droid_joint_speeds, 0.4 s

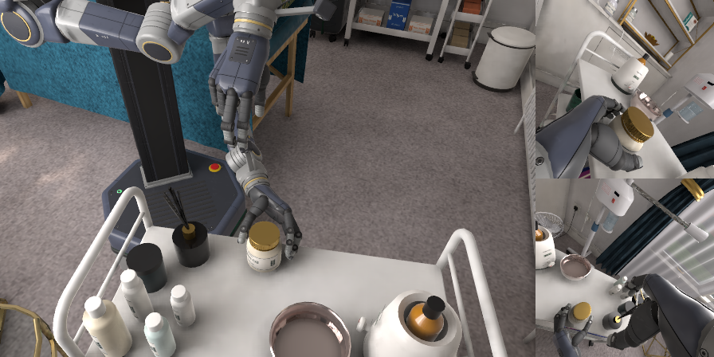R joints -53 93 28 32 -71 -108 62, 558 110 906, 0 0 -100, 74 -67 0, 79, tips 15 0 125, 24 94 125, 6 94 125, -10 40 66, -21 39 60. L joints 5 3 -15 88 -40 -15 123, 602 122 635, 76 -60 -25, -62 -78 0, 85, tips 16 0 124, 21 -99 126, 4 -100 125, -12 -102 122, -28 -101 104. Torso joints 331. Camera 1054 -61 1287, -67 28 -69, 37 93 1

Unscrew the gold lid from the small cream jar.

[0.00, 0.00, 0.00, 0.00, 0.00, 0.00, 0.00, 0.18, 0.000, 0.000, 0.000, 0.000, 0.000, 0.000, 0.000, 0.000, 0.000, 0.000, 0.000, 0.000, 0.000, 0.000, 0.000, 0.00, 0.00, 0.00, 0.00, 0.00, 0.00, 0.00, 0.29, -0.002, -0.021, 0.000, 0.000, 0.012, 0.001, 0.000, 0.015, 0.000, 0.000, 0.012, 0.000, 0.000, 0.023, 0.013, 0.000]
